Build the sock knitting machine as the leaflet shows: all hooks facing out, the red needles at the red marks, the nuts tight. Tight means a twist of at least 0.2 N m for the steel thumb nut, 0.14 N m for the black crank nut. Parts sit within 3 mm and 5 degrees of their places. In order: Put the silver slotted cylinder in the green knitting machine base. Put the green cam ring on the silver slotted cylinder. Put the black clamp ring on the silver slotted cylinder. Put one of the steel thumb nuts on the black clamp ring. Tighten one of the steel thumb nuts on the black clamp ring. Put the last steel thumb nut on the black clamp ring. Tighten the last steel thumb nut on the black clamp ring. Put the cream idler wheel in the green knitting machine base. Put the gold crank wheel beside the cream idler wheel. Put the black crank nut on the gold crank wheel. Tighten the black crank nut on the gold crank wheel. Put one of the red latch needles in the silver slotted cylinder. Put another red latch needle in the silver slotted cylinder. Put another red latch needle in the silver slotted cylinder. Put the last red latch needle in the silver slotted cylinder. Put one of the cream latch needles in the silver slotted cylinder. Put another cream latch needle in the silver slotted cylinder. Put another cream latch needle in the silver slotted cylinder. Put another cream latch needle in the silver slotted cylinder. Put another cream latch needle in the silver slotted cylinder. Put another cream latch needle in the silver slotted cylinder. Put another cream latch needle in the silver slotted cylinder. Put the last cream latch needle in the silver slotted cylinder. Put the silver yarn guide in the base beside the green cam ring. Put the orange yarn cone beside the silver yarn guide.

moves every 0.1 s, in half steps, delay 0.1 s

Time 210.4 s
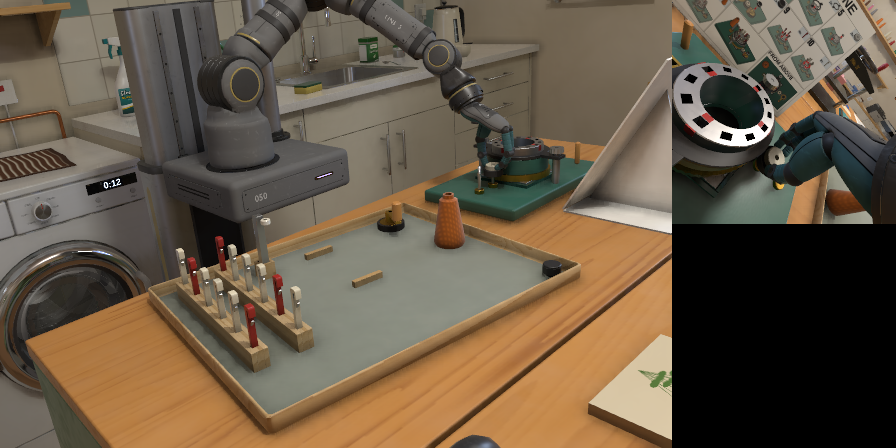C521 R564583528500600499568499427022t512519605i518554606m503553605e485497579

R500502500
hold
hold
R500502500496500502500
R500504502492500504500
R500504502490500507500
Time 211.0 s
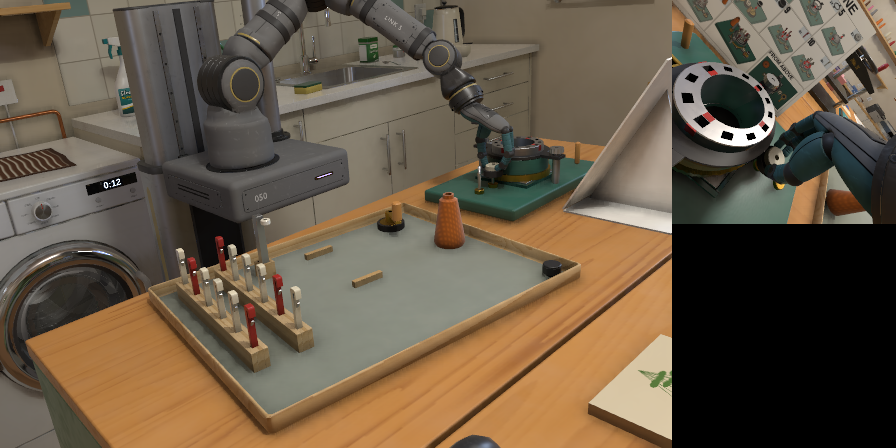C521 R564583528500600498568499427022t512519605i518554606m503553605e485497579

R502504502488500507500
hold
R500504500
R500510498
R498516498
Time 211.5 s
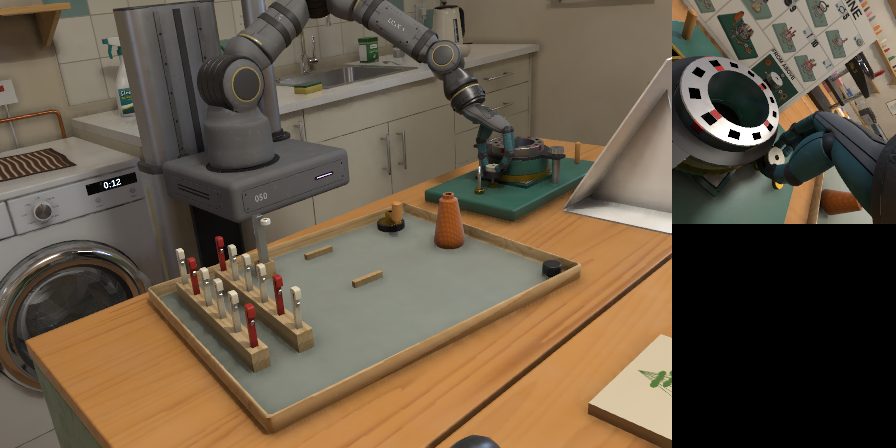C521 R564583528496600492568497427022t512519605i518554606m503553605e486500583

R498522498504500496500
R496524496508500494500
R498518496508500494500
hold
hold
